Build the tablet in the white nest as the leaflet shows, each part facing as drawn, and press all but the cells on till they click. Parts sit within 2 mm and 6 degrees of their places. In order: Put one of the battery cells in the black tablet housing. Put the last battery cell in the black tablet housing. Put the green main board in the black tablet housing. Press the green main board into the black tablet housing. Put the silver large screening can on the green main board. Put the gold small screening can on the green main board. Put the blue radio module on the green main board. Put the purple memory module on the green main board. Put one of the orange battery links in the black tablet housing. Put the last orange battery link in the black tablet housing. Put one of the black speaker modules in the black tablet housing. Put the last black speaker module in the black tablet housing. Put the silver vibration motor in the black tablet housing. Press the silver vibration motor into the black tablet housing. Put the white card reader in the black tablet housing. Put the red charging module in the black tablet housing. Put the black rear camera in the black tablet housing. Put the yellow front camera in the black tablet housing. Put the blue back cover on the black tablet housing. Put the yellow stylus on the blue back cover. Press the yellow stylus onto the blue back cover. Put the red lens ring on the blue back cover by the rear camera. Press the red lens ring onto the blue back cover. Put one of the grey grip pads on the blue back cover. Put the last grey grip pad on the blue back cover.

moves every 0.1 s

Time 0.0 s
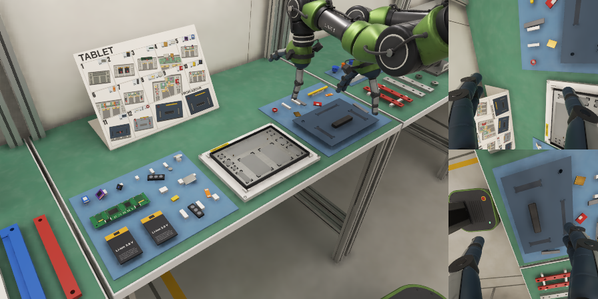C539 R607647490500600500455500589126t500425646i512574647m488574647e666567456 L551637507479588543540548422126t500575645i512426647m488426647e595575420

R502499499 L501499499
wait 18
B501503501
B504509502
B508518505
B511528507
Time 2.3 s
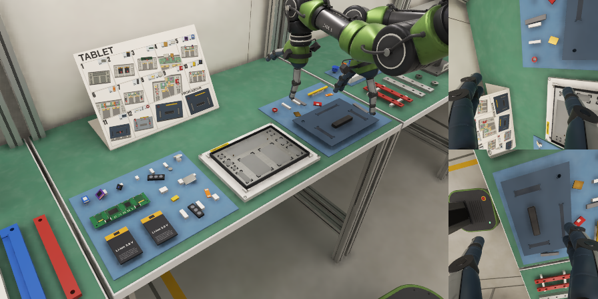C539 R603647490500600500454500589126t500425646i512574647m488574647e661567455 L547637506478588542540548422126t500575645i512426647m488426647e591574419

B514536509
B517544511
B520550514
B522555515
B523558515
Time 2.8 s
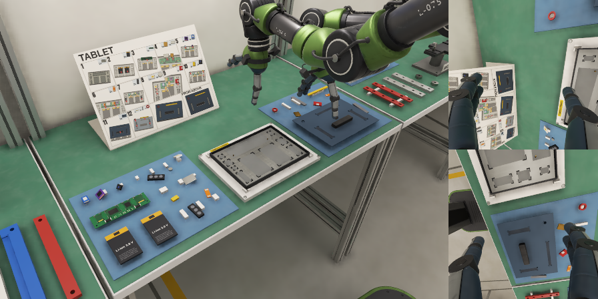C539 R571647483500600500450500587126t500425646i512574647m488574647e631567452 L514637497476588541544548424126t500575645i512426647m488426647e563574412

B524561516
B524561516
B524561516
B523559516
B522555515
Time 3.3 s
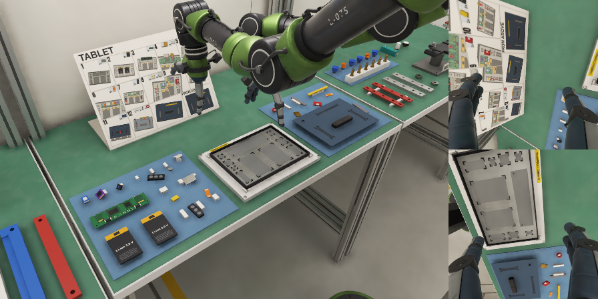C539 R529647472500600500445500584126t500425646i512574647m488574647e591567444 L471637483474588540548548427126t500575645i512426647m488426647e525575401

L503498499 B520550513
B517544512
B514537510
B512528508
B508520505
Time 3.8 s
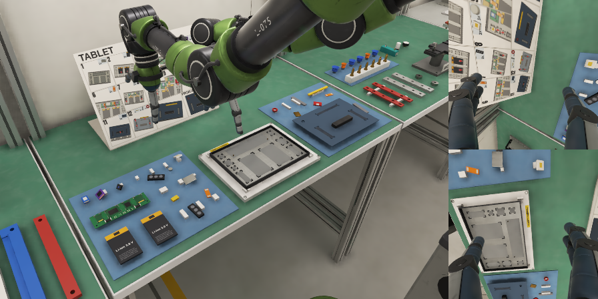C539 R501647463501600500442500581126t500425646i512574647m488574647e565567438 L442637471472588539551548429126t500575645i512426647m488426647e501575392

B504511503
hold
hold
hold
hold
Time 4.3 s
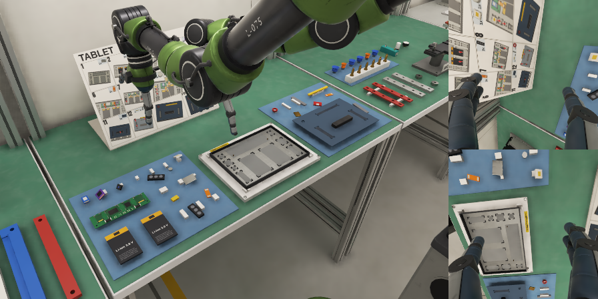C539 R498647462500600500441500581126t500425646i512574647m488574647e561567437 L440637470472588539551548429126t500575645i512426647m488426647e498575390

hold
hold
hold
hold
hold
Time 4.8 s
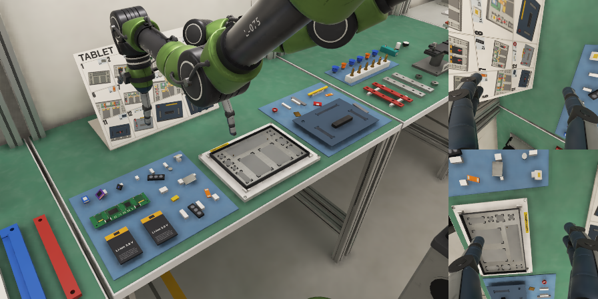C539 R497647462500600500441500581126t500425646i512574647m488574647e561567437 L439637469472588539552548429126t500575645i512426647m488426647e497575390

hold
hold
hold
R502501503505503508500t500504500i500496500m500496500 L503502491499505499500t500496500i500504500m500504500
R505501507510505515500t500512500i500488500m500488500 L506505482498510498500t500488500i500512500m500512500
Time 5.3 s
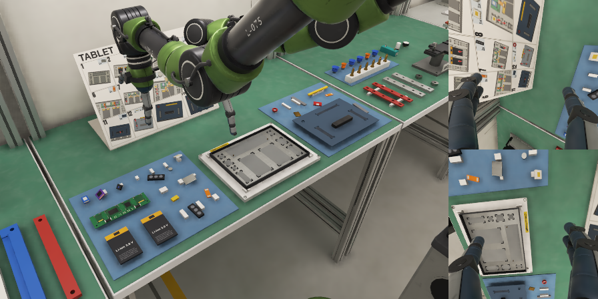C539 R497647462498600501442498581126t500426646i512573647m488573647e562568437 L440637469473588539551547428126t500574646i512427647m488427647e498575390

R509501509511506517500 L509510469496516498500t500488500i500512500m500512500
R509498512508503511500t500511499i500489499m500489499 L514514457493523497500t500489500i500511500m500511500
R512500520505501505500t500511499i500490499m500490499 L515519447491529497500t500489500i500511500m500511500
R518503533505498501500t500511500i500489500m500489500 L514522443490532497500t500489500i500511500m500511500
R525506545505497498500t500512500i500488500m500488500 L514524442489534498500t500489500i500511500m500511500
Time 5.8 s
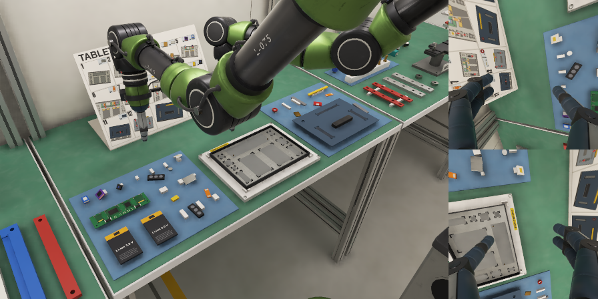C539 R501648470484598513447480582094t500444645i512555646m488555646e575580433 L445644451490592537525538411094t500556646i512445647m488445647e501583380

R530506552505496496500t500513498i500487498m500487498 L517524440489534498500t500489499i500511499m500511499
R533505556503496494500t500512494i500488494m500488494 L520523438488534500500t500489496i500511495m500511495
R535505557501496493500t500513488i500487488m500487488 L521522438489534501500t500489491i500512491m500512491
R537505557500497493500t500513486i500488486m500488486 L521522438489534502500t500487485i500513485m500513485
R540506555503498496500t500512489i500489489m500489489 L520522439489534503500t500492499i500505500m500505500
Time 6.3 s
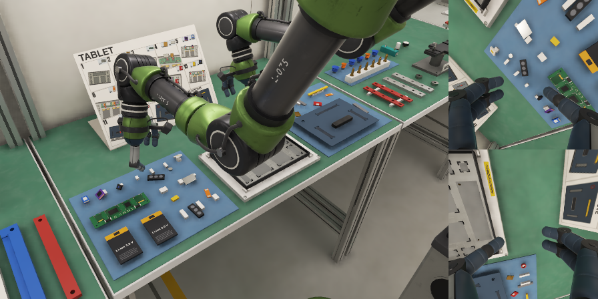C539 R514651494491598516440482578053t500464635i512534636m488534636e575574445 L452654425505597523477523405058t500539638i512464638m488464638e512593365

R545506551505499500500t500511494i500490494m500490494 L519523439489534504500t500499498i500500498m500500498
R553506545507499502500t500500499i500501500m500501500 L519523440490534506500t500497499i500501499m500501499
R559506539508499503500t500509496i500493498m500493498 L519522441491533506500t500486492i500511493m500511493
R564506533508499504500t500502500i500498500m500498500 L518521445492531507500t500498494i500503494m500503494
R565506529508499504500t500510496i500492497m500492497 L516519452493527506500t500495498i500504499m500504499
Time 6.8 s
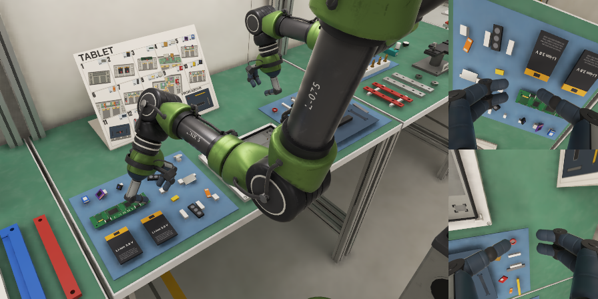C539 R536654513488596524439474575033t500475628i512525630m488525630e587580448 L460664400505600506433507426039t500527632i512472633m488472633e528599346

R565506527508499503500t500500501i500498500m500498500 L513518462495521506500t500505498i500497498m500497498
R562506525507499503500t500505498i500496499m500496499 L509516473497515504500t500504499i500497499m500497499
R557506522507499503500t500498502i500500501m500500501 L504513485i500497498m500497498
R550505516506499502500 L502510494
R541504508505499502500i500501501m500501501
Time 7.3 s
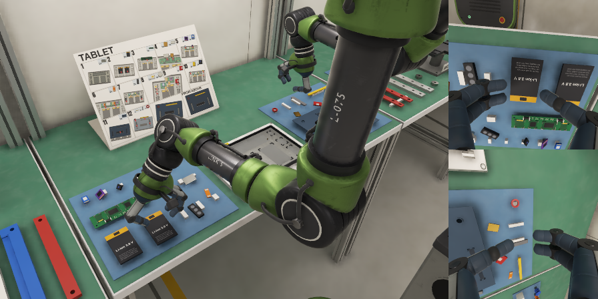C539 R562657524482593533440463571027t500477629i512522630m488522630e603588443 L463671389501600500419501442048t500533630i512468631m488468631e536599338

R530502502
R517501499502500500500
hold
hold
hold
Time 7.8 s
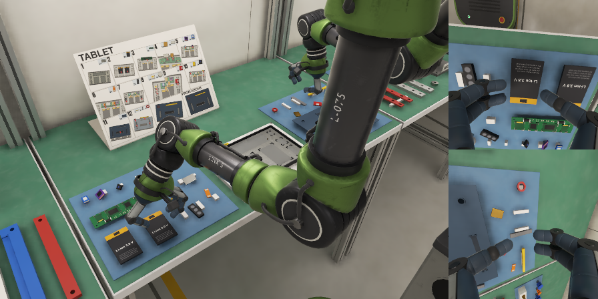C539 R570657525482592535440461570029t500476629i512523630m488523630e607590440 L463672388500600500419500442049t500534630i512468631m488468631e536599337

hold
R501499499
hold
L501499498
hold
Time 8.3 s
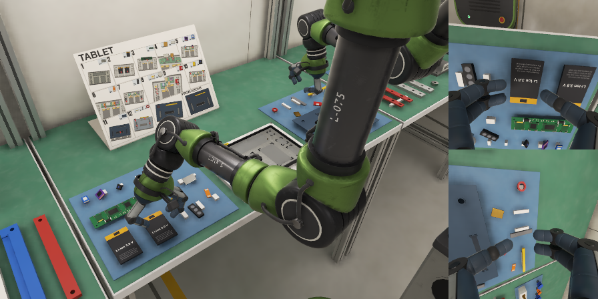C539 R570657525482592535440461570029t500476629i512523630m488523630e607591440 L463672388500600500419500442049t500534630i512468631m488468631e536599337

hold
hold
L499506499
L499512499499500501500
L499515499
L500514499
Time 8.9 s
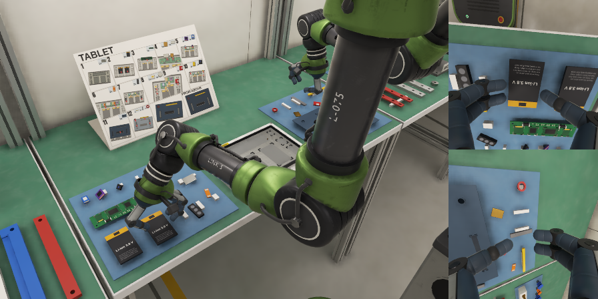C539 R570657525482592535440461570029t500476629i512523630m488523630e607590440 L463675388500600499419500442049t500534630i512468631m488468631e536599338

L500510499
L501507499t500496499i500504500m500504500
Lt500495499i500505500m500505500
L500502500
L500500500t500495500i500501500m500501500
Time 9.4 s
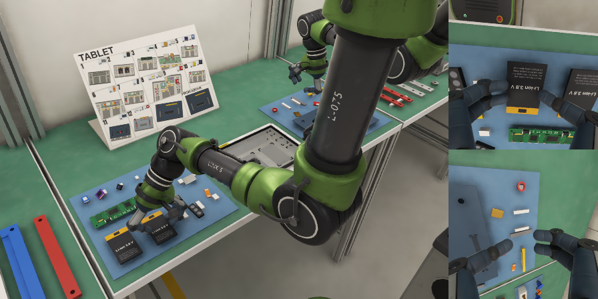C539 R570657525482592535440461570029t500476629i512523630m488523630e607590440 L463678388499600499419499442042t500530629i512471631m488471631e535599339

Lt500499500
Lt500497499i500503499m500503499
Lt500496498i500504498m500504498
hold
Li500504499m500504499
L500498499
L500494499
L505487504
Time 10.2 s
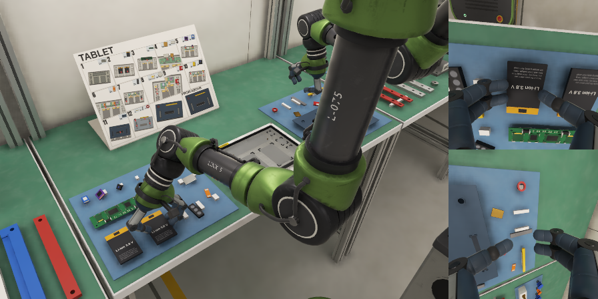C539 R570657525482592535440461570029t500476629i512523630m488523630e607591440 L463677388499600499419499442042t500530629i512471631m488471631e535599339

L514479511
L526478521
L536482531
L544489537
L547494541
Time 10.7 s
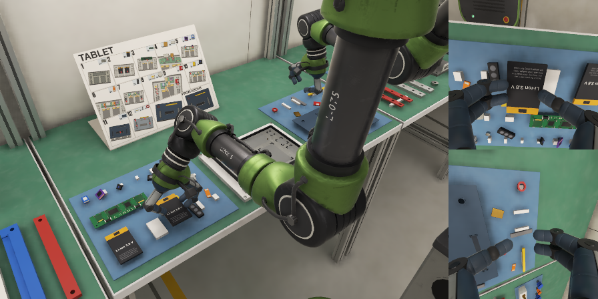C539 R570657525482592535440461570029t500476629i512523630m488523630e607591440 L474670398499600499419499442042t500530629i512471631m488471631e536599338

L548498542501500499500
L548499542
L548500542
L549500542
L549499543
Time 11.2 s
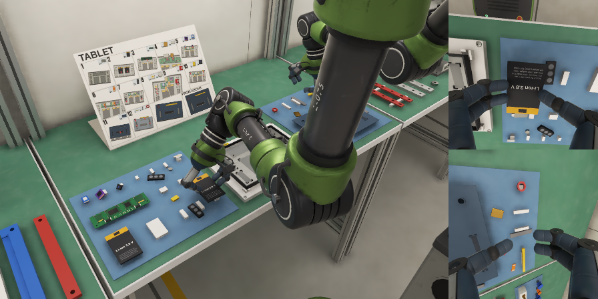C539 R570657525482592535440461570029t500476629i512523630m488523630e607590440 L494670416499600500419499442042t500530629i512471631m488471631e533599345

L548499543500499499500
L548499543
L548499542
L547500540
L544500537
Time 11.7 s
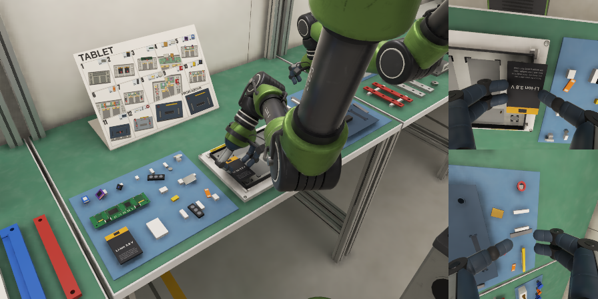C539 R570657525482592535440461570029t500476629i512523630m488523630e607591440 L514670435499600499419499441042t500530629i512471631m488471631e534597360

L537502532501500499500
L529504525
L519508516
L511511508
L504510502
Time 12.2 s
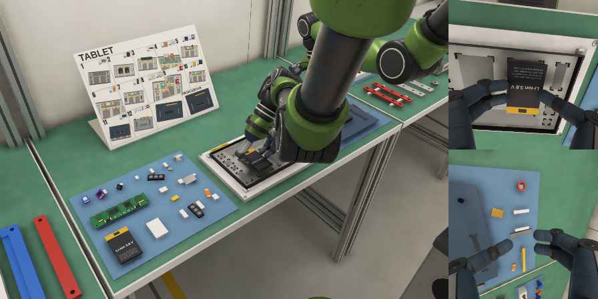C539 R570657525482592535440461570029t500476629i512523630m488523630e607591440 L526672445500600500419500441042t500530629i512471631m488471631e537593372

hold
L500502499
hold
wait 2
L499500499
L499501498
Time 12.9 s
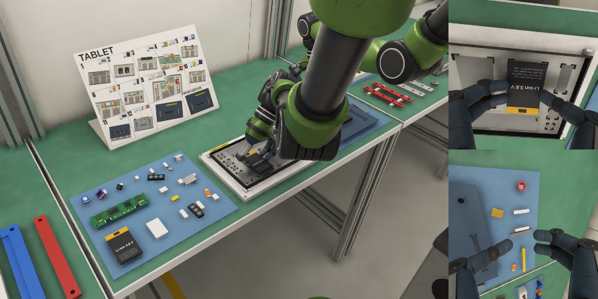C539 R570657525482592535440461570029t500476629i512523630m488523630e607591440 L527674445500600500419500441042t500530629i512471631m488471631e537593373

L499503498
L499505498
L499506498
L500504499
hold
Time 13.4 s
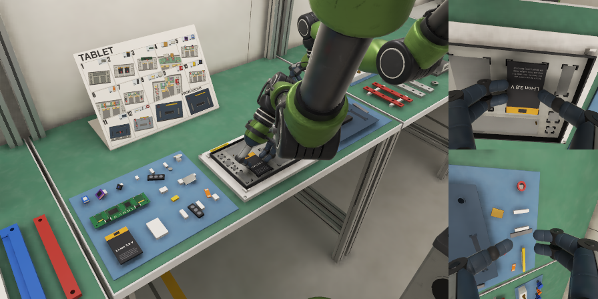C539 R570657525482592535440461570029t500476629i512523630m488523630e607591440 L526676445500600500419500441042t500530629i512471631m488471631e537593373

L500499499
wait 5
Lt500498499i500502499m500502499
Lt500499500i500501500m500501500
Lt500501500i500499500m500499500
Lt500502500i500497500m500497500
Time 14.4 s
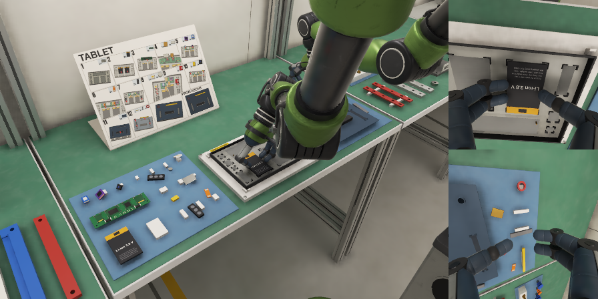C539 R570657525482592535440461570029t500476629i512523630m488523630e607591440 L526676445500600500419500441043t500530629i512471631m488471631e537593373

hold
L500499498
L500496498
L500491498
L495486495
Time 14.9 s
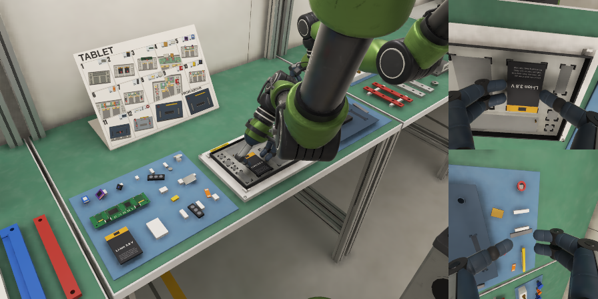C539 R570657525482592535440461570029t500476629i512523630m488523630e607591440 L526674445500600500419500441047t500532629i512468631m488468631e537593373

L486485487
L473486476t500501501
L460489465
L451493457
L447496453
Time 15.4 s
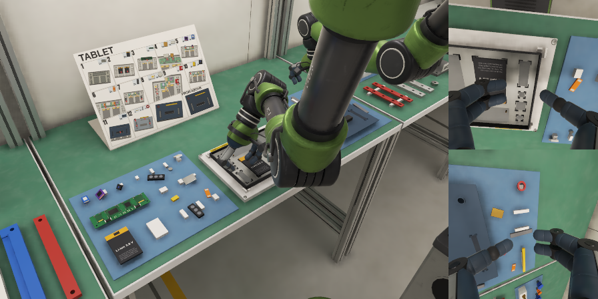C539 R570657525482592535440461570029t500476629i512523630m488523630e607591440 L512670433501600500419501441048t500533630i512468631m488468631e534597360

L446498452
L446499452
L446499452
L446499453
L446499453
